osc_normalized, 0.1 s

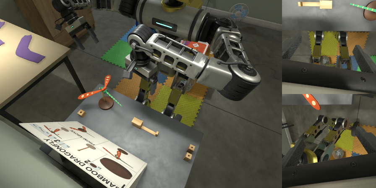R 258 -348 1016, 5 56 -83, 24 -81 -54, 109. L 358 36 1043, 1 -1 -100, -17 -99 1, 110. Base. Camera 688 251 1526, -48 -32 -82, -53 85 -1

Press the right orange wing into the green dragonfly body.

done
